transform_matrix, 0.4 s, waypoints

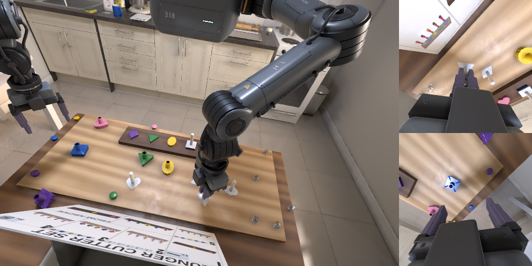R 441 -370 157, 0 0 -100, 77 -64 0, 94. L 529 163 92, 0 0 -100, -81 -58 0, 10. Base. Camera 828 133 604, -73 -4 -69, -16 98 11
right matrix: 0.643 0.766 0.004 0.441 0.766 -0.643 0.002 -0.370 0.004 0.002 -1.000 0.157; gripper: 0.094
left matrix: 0.580 -0.815 0.005 0.529 -0.815 -0.580 -0.002 0.163 0.004 -0.002 -1.000 0.092; gripper: 0.010
base: 0.000 0.000 0.000

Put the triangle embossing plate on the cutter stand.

right matrix: 0.643 0.766 0.004 0.441 0.766 -0.643 0.001 -0.370 0.003 0.002 -1.000 0.157
left matrix: 0.523 -0.852 -0.001 0.438 -0.852 -0.523 0.000 0.063 -0.001 0.000 -1.000 0.138; gripper: 0.000
